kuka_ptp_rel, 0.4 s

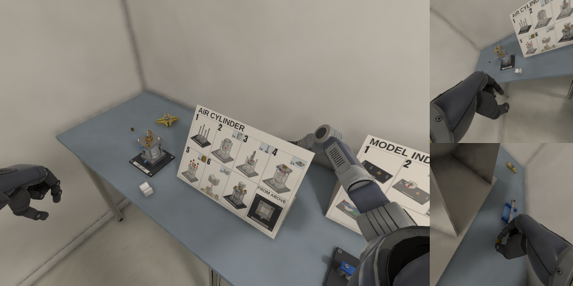R joints 59 57 -59 46 77 -63 -57, 573 -453 35, 0 0 -100, 88 48 0, 0, tips 14 36 124, 16 59 125, 7 44 70, -10 40 62, -21 40 56. L joints 75 95 -77 116 89 -63 19, 444 227 283, 0 0 -100, -90 43 0, 12, tips 15 -28 124, 15 -66 125, 7 -44 74, -10 -40 66, -21 -39 60. Torso joints 655. Base. Head -18 42. Camera 113 -26 673, 71 -23 -67, -31 -95 0

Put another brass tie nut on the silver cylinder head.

R: PTP_REL {A1 -0.51, A2 2.32, A3 1.25, A4 -1.81, A5 1.37, A6 -2.73, A7 -2.30}
R: GRIP(0.6)
R: SET_thumb({thumb_x 1.0, thumb_y -0.3, thumb_z 0.7})
R: SET_middle({middle_x 0.0, middle_y 0.1, middle_z -3.0})
R: SET_ring({ring_x 0.1, ring_y -0.1, ring_z -3.0})
R: SET_little({little_x -0.5, little_y -0.1, little_z -2.3})
L: GRIP(11.1)
